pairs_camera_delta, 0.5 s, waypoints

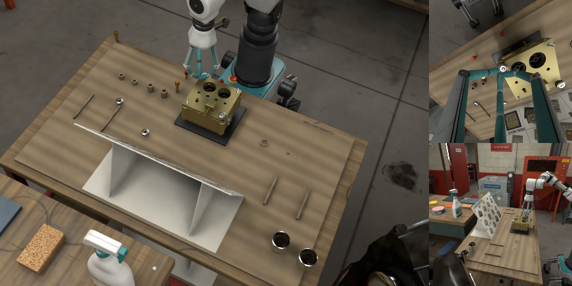R -45 -209 1495, -7 56 83, 13 83 -55, 5, tips 0 -10 199, 1 11 196, -5 1 197. Base. Camera 1250, 7 -56 -83

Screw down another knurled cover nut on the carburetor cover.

position x=+1 y=+0 z=+1 rotation rx=+0.1 ry=+0.0 rz=+0.0 grip=+34 thumb thumb_x=+0 thumb_y=-14 thumb_z=+1 index index_x=+24 index_y=+6 index_z=+4 middle middle_x=-17 middle_y=+11 middle_z=+2 | base forward=+0 left=+0 turn_left=+0.0
